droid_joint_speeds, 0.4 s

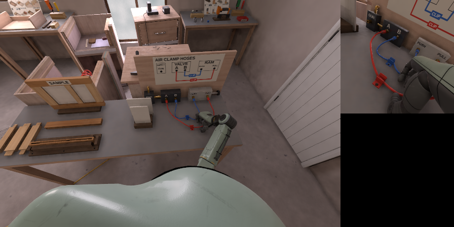R joints 5 17 88 36 -85 -41, 622 96 800, -12 18 -98, 73 68 3, 20, tips 22 28 129, 23 83 130, 8 52 89, -14 49 80. Torso joints 629. Base. Head 28 53. Camera 95 35 1601, 53 28 -80, 47 -88 0

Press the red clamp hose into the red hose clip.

[0.00, 0.00, 0.03, 0.00, -0.02, 0.01, 0.84, 0.000, 0.000, 0.000, 0.000, 0.000, 0.000, 0.000, 0.000, 0.000, 0.000, 0.000, 0.000, 0.000, 0.000, 0.000, 0.000, 0.00, 0.00]
